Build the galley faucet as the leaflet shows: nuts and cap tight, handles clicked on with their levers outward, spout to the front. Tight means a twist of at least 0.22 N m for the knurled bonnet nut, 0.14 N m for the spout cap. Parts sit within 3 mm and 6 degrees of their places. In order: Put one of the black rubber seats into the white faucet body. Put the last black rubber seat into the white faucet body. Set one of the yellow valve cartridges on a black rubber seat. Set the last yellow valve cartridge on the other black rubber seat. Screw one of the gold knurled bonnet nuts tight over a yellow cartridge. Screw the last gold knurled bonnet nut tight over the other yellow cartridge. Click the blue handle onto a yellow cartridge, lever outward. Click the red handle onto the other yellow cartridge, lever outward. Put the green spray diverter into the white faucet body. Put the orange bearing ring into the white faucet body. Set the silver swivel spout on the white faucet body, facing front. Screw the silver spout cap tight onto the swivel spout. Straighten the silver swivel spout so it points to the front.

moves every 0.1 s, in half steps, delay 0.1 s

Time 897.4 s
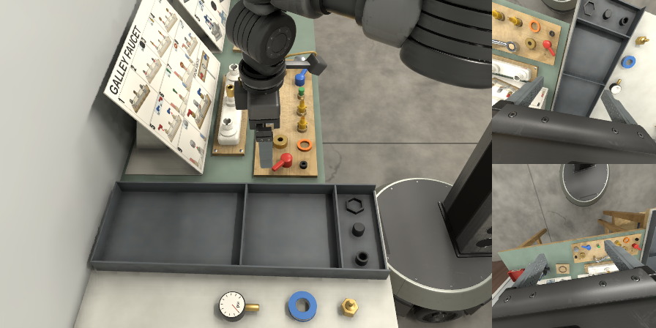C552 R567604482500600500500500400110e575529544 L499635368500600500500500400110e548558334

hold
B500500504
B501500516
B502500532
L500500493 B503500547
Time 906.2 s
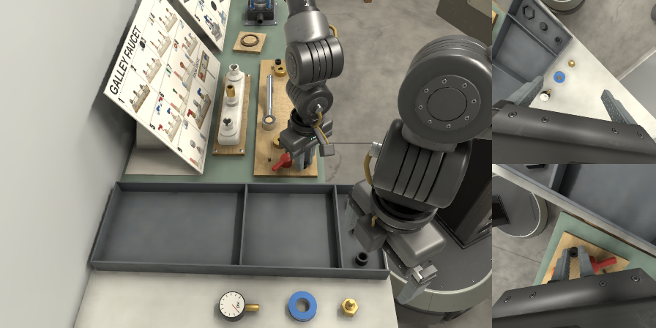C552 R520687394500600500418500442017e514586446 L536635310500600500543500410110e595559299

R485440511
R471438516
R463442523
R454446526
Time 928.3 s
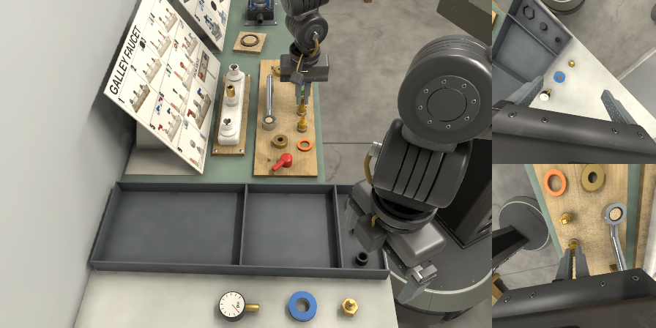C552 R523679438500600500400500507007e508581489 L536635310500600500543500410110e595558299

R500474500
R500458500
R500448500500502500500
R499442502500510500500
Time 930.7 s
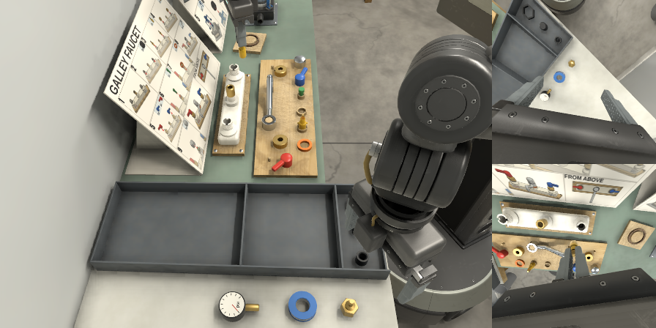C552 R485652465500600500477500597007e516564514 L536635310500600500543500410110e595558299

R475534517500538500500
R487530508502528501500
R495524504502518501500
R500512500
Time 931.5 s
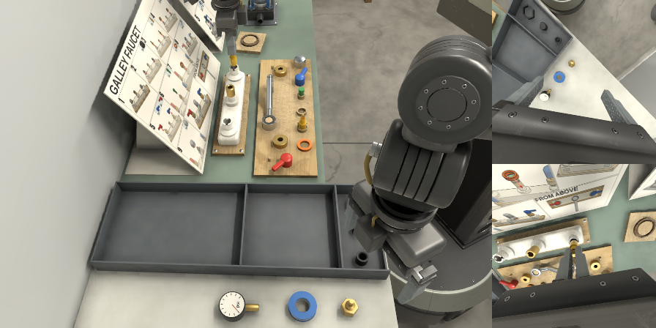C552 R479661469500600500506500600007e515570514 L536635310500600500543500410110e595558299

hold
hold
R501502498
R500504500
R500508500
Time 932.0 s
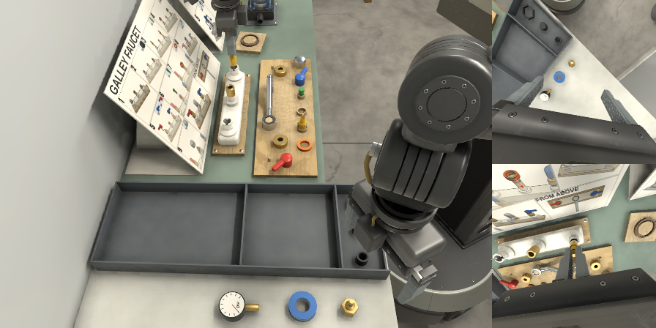C552 R479661469500600500506500600007e515570514 L536635310500600500543500410110e595558299

R500510500
R501512498
R500510500
R500510500
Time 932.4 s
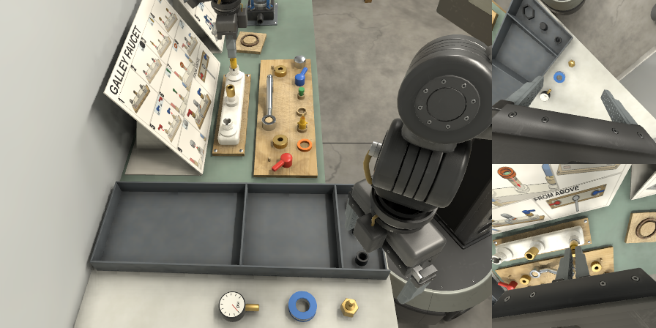C552 R479663469500600500506500600007e514571514 L536635310500600500543500410110e595558299

R502512501
R502512501
R500512500
R500510500
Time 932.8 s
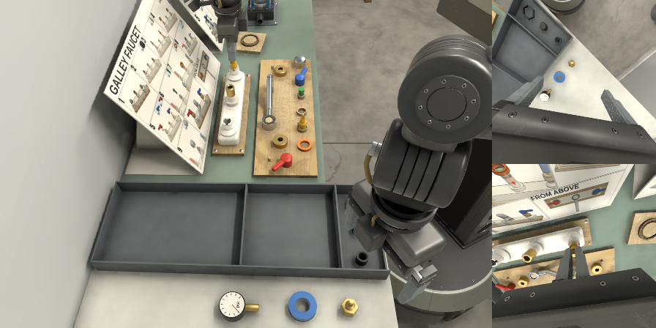C552 R479666469500600500506500600007e514573514 L536635310500600500543500410110e595558299

R500510500
R500510500
R500510500
R500508500
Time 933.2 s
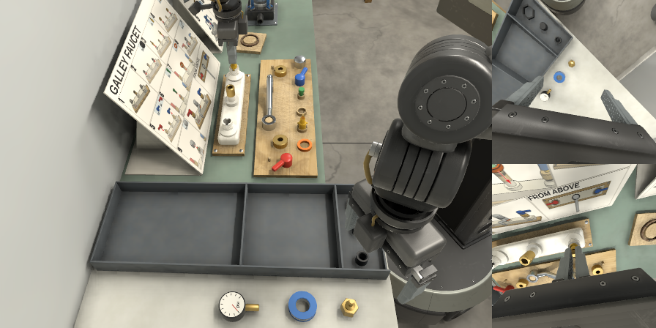C552 R479668469500600500506500600007e514574513 L536635310500600500543500410110e595558299

R500506500
R501504498
hold
hold
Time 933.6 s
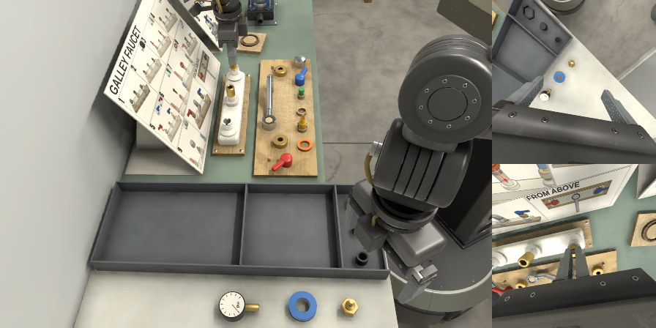C552 R479669469499600500506500600007e514575513 L536635310500600500543500410110e595558299

R500500500
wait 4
R500500500500500500517
hold
hold
hold
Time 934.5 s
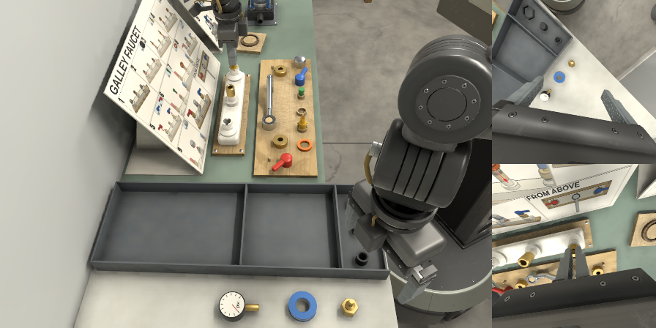C552 R479669469500600500506500600008e514575513 L536635310500600500543500410110e595558299

hold
hold
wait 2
R501484498
R504468495
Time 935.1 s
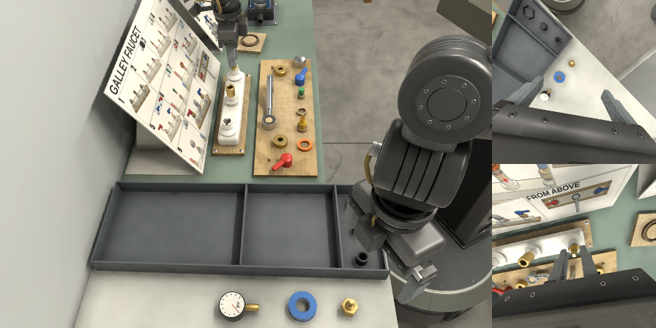C552 R479669469500600500506500600024e514575513 L536635310500600500543500410110e595558299

R512450487
R527442477
R541448461
R553466445e497474478
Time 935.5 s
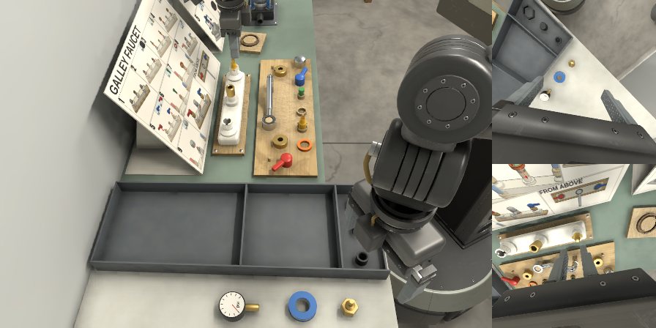C552 R483658466499600500506500600024e515570514 L536635310500600500543500410110e595558299

R559484437e496468462
R560494435
R563500434
R560504435e488494452
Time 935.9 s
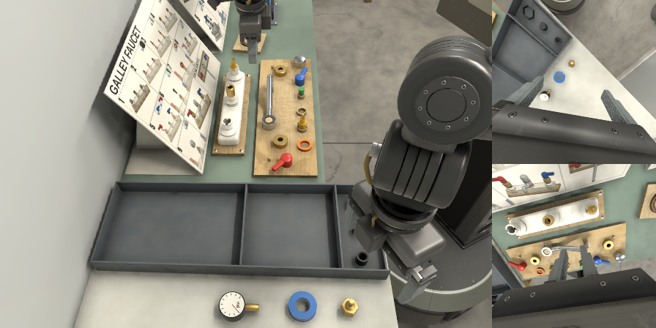C552 R495655452499600500506500600024e514564507 L536635310500600500543500410110e595558299

R562510436
R562516436
R561522433
R557526435498502499500
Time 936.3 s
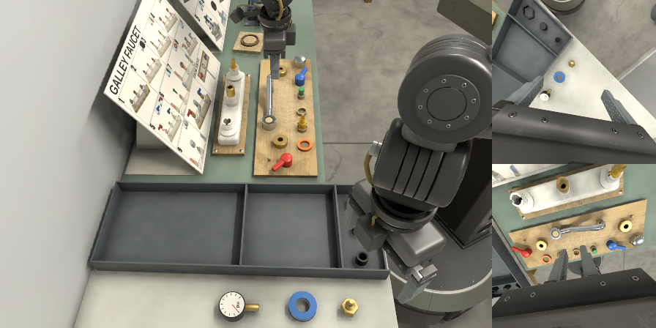C552 R508658439499600500506500600024e511564496 L536635310500600500543500410110e595558299

R558534438e492518430
R553542445
R544548457
R531550468
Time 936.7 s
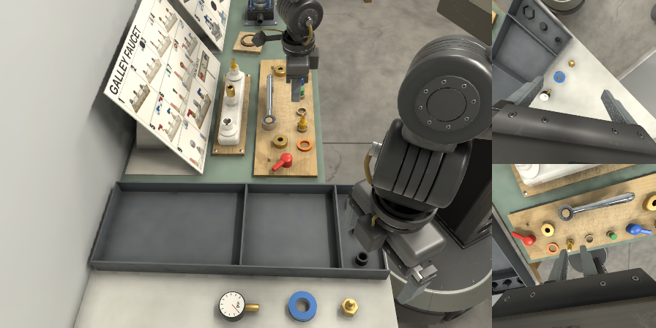C552 R519665427500600500507500600024e509568482 L536635310500600500543500410110e595558299

R516544482
R505534494
R503518500
hold
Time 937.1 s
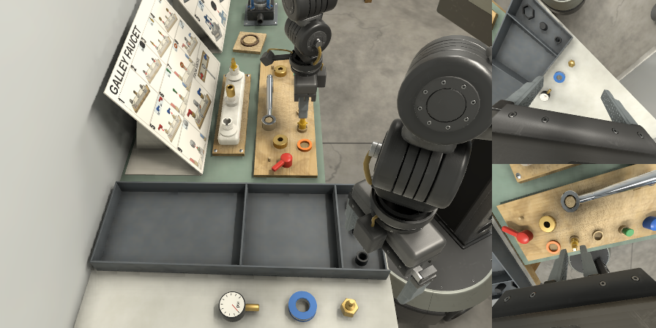C552 R522674423500600500507500600024e508575475 L536635310500600500543500410110e595558299

hold
hold
hold
R500510500
R500518500
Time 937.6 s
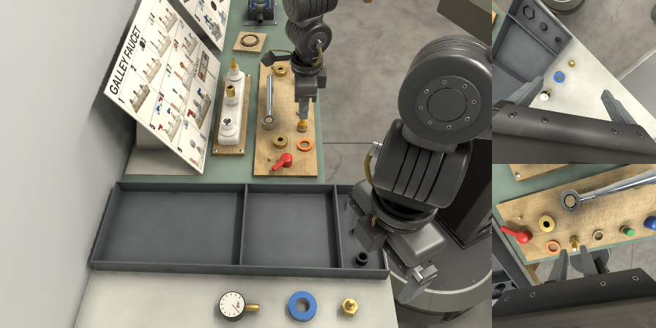C552 R522674423500600500507500600024e508576475 L536635310500600500543500410110e595558299

R502524501
R500520500
R500514500
hold
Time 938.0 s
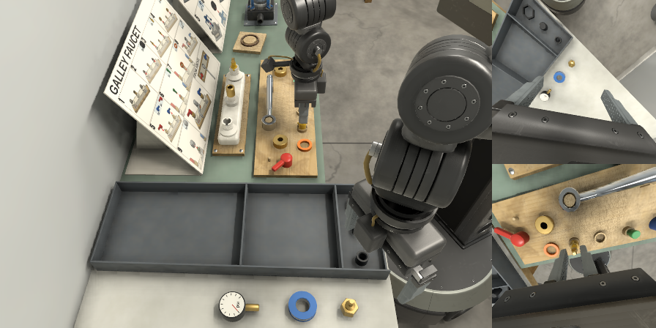C552 R522678423500600500507500600024e508579475 L536635310500600500543500410110e595558299

hold
hold
R502498501500500500493
hold
R500500500
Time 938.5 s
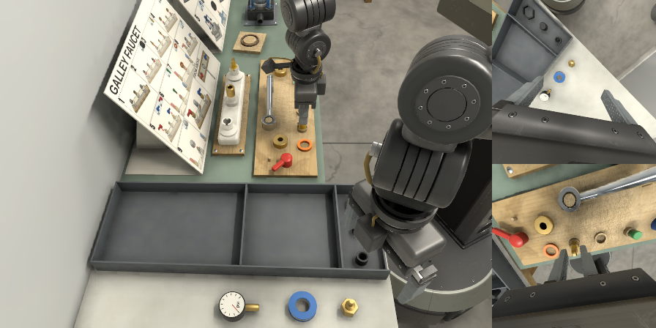C552 R522679423500600500507500600020e508580475 L536635310500600500543500410110e595558299

R500500500500500500493
hold
R500500500500500500497
hold
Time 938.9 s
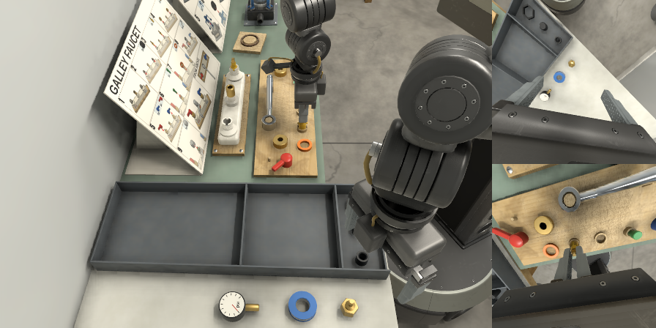C552 R522679423500600500507500600008e508580475 L536635310500600500543500410110e595558299

R500500500500500500497
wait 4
R500490500
R500478500
R500464500
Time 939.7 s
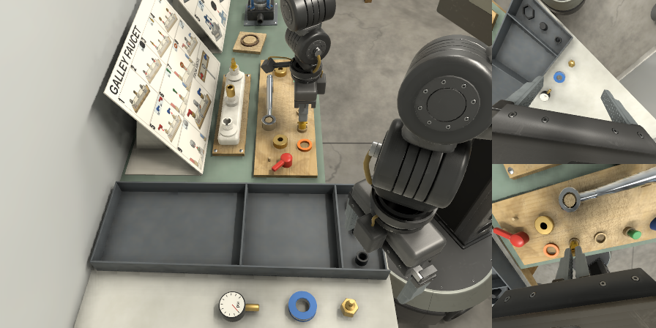C552 R522677423500600500507500600007e508579475 L536635310500600500543500410110e595558299

R499456502500498500500
R497448500500490500500e506454505
R494446501500480500500
R491448499500470500500
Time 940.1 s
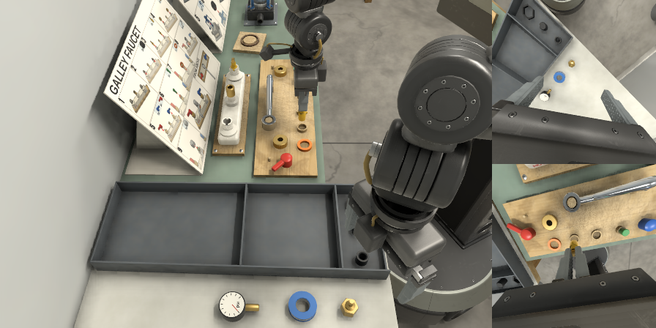C552 R522668423500600500502500600007e509573476 L536635310500600500543500410110e595558299

R486450499500464500500
R477454498500460500500
R468458496500460500500
R462466494501460498500
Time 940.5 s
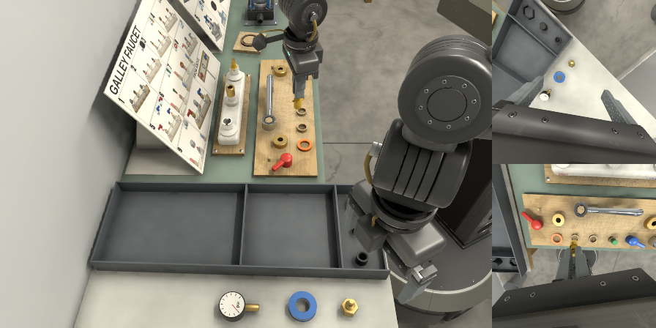C552 R518658423500600499476501597007e510564478 L536635310500600500543500410110e595558299

R455472494502460501500
R450480493502460501500
R449484495500462500500
R448488494500462500500
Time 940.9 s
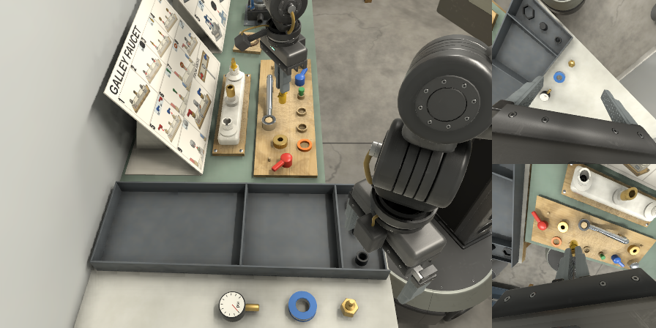C552 R508652422500600500449500586007e511560478 L536635310500600500543500410110e595558299

R448492494499460502500
R448496494500458500500e505490484
R448498494500460500500
R448500494499462502500
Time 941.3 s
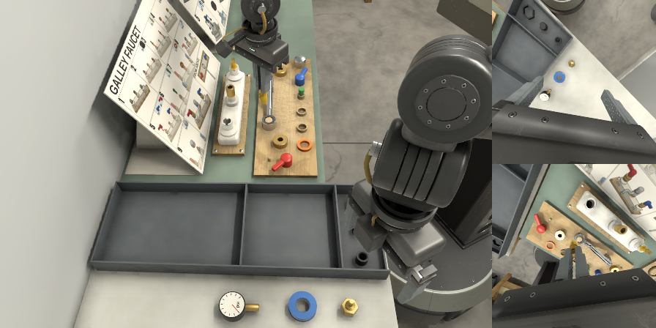C552 R499651421500600500429500571007e512558476 L536635310500600500543500410110e595558299

R448504494499460502500
R448508494500460500500
R448512494500460500500
R450516493499460502500e497520473
